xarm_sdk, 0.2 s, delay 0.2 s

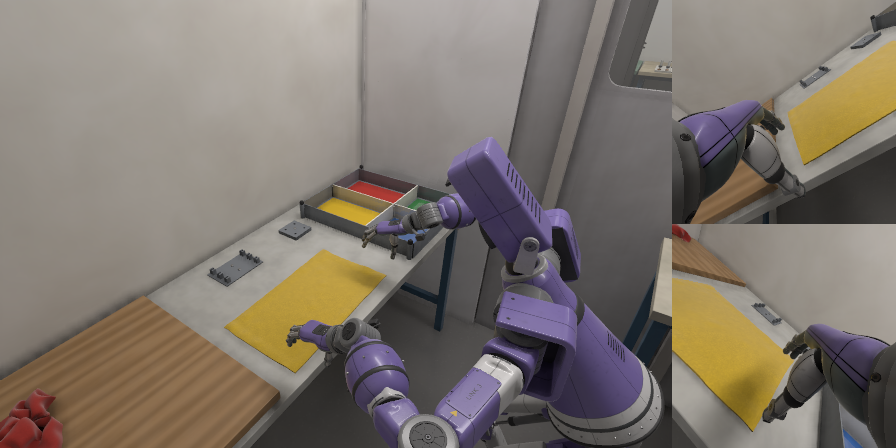R 554 -225 928, 29 4 -96, 95 14 30, 90, tips 15 -6 124, 22 99 125, 4 99 125, -13 100 122. L 542 253 919, 30 -5 -95, -94 15 -30, 90, tips 15 5 125, 21 -99 125, 4 -99 125, -13 -99 122. Base. Camera 124 880 1760, 40 -75 -52, -89 -46 -2
right.set_servo_cartesian([554.1, -224.8, 927.7, 162.8, -0.1, 98.2])
right.set_gripper_position(797)
right.move_thumb(14.6, -6.0, 124.4)
right.move_index(21.5, 98.9, 125.4)
right.move_middle(4.0, 99.1, 125.5)
right.move_ring(-13.0, 99.8, 121.8)
left.set_servo_cartesian([542.4, 253.3, 918.6, -162.6, -0.1, -98.8])
left.set_gripper_position(792)
left.move_thumb(14.8, 5.4, 124.5)
left.move_index(21.1, -99.0, 125.4)
left.move_middle(4.1, -99.2, 125.3)
left.move_ring(-13.0, -99.1, 122.0)
base.move(0.0, 0.0, 0.0)

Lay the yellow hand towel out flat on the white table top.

right.set_servo_cartesian([554.3, -225.2, 927.5, 162.9, -0.1, 98.2])
right.move_thumb(14.7, -6.0, 124.4)
right.move_index(21.5, 98.5, 125.4)
right.move_middle(4.0, 99.3, 125.5)
right.move_ring(-12.9, 100.0, 121.8)
left.set_servo_cartesian([542.5, 252.9, 918.6, -162.5, -0.1, -98.8])
left.set_gripper_position(795)
left.move_thumb(14.8, 6.2, 124.5)
left.move_index(21.1, -99.7, 125.4)
left.move_middle(4.1, -99.4, 125.3)
left.move_ring(-13.0, -99.3, 122.0)
base.move(6.0, 49.0, -5.0)
